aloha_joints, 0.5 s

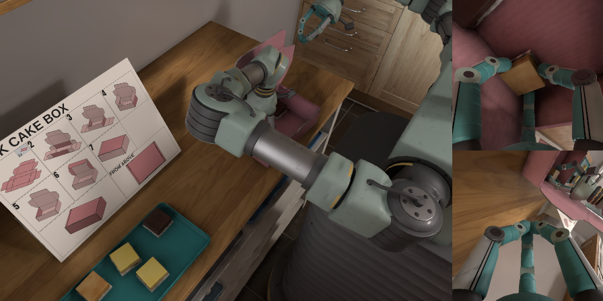R joints 76 70 -71 86 -71 88 85, 502 -321 1013, 14 80 -58, 10 58 81, 0, tips 0 -3 146, 2 7 147, -8 4 146. L joints 100 11 -107 101 -115 86 -122, 470 -11 896, 10 -1 -99, -99 11 -10, 46, tips 0 25 145, 31 -16 147, -31 -15 146. Torso joints 328. Base. Camera 103 619 1686, 37 -50 -78, -79 -61 1
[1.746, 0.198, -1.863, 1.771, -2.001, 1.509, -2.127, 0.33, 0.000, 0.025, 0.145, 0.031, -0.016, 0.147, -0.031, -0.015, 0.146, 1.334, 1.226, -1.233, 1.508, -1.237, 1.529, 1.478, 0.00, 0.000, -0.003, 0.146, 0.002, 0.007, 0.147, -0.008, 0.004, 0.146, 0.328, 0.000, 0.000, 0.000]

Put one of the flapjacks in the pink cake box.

[1.734, 0.196, -1.871, 1.773, -2.013, 1.500, -2.116, 0.22, 0.000, 0.024, 0.145, 0.021, -0.015, 0.144, -0.022, -0.014, 0.144, 1.334, 1.226, -1.233, 1.509, -1.237, 1.528, 1.478, 0.23, 0.000, 0.020, 0.130, -0.025, -0.015, 0.120, 0.022, -0.012, 0.122, 0.328, 0.000, 0.000, 0.000]
